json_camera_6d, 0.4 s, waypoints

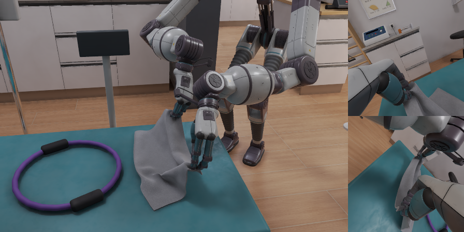R 10 -12 1164, -30 69 66, 0 69 -72, 0, tips 21 43 155, 30 62 155, 6 60 154. L 67 140 895, -19 96 19, -14 -21 97, 0, tips 22 -43 154, 29 -63 155, 5 -61 154. Camera 688, 1 -87 -49
{"right": {"position": [0.010, -0.012, 1.164], "rotation": [0.955, 0.212, 0.206, 0.002, 0.690, -0.723], "gripper": 0.000, "thumb": [0.021, 0.043, 0.155], "index": [0.030, 0.062, 0.155], "middle": [0.006, 0.060, 0.154]}, "left": {"position": [0.067, 0.140, 0.895], "rotation": [-0.972, -0.153, -0.179, -0.145, -0.214, 0.966], "gripper": 0.000, "thumb": [0.022, -0.043, 0.154], "index": [0.029, -0.063, 0.155], "middle": [0.005, -0.061, 0.154]}}

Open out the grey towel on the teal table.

{"right": {"position": [0.074, 0.027, 1.197], "rotation": [0.985, 0.010, 0.174, 0.101, 0.779, -0.619], "gripper": 0.000, "thumb": [0.024, 0.071, 0.145], "index": [0.029, 0.046, 0.148], "middle": [0.006, 0.055, 0.151]}, "left": {"position": [0.130, 0.176, 0.932], "rotation": [-0.987, 0.013, -0.157, -0.158, -0.121, 0.980], "gripper": 0.000, "thumb": [0.024, -0.068, 0.145], "index": [0.029, -0.046, 0.148], "middle": [0.006, -0.055, 0.151]}}
